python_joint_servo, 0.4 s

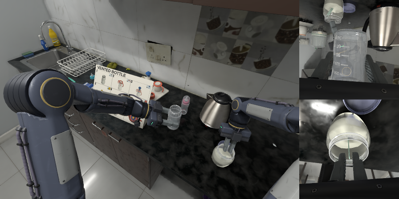R joints 20 37 12 89 -27 77 -166, 424 -311 113, -37 6 -93, -14 -99 0, 12. L joints -13 35 -5 106 -107 -51 49, 471 -49 240, 11 -92 -37, 99 12 0, 56. Torso joints 578. Base. Head 7 43. Camera 56 9 737, 72 9 -68, 12 -99 0
right.servo_j([0.356, 0.646, 0.210, 1.553, -0.469, 1.339, -2.895])
right.gripper.move(0.012)
left.servo_j([-0.227, 0.603, -0.091, 1.855, -1.865, -0.891, 0.859])
left.gripper.move(0.056)
torso.move(0.578)
base.move(0.000, 0.000, 0.000)
head.move(0.122, 0.751)

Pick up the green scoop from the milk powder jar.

right.servo_j([0.380, 0.684, 0.193, 1.625, -0.493, 1.228, -2.870])
left.gripper.move(0.046)
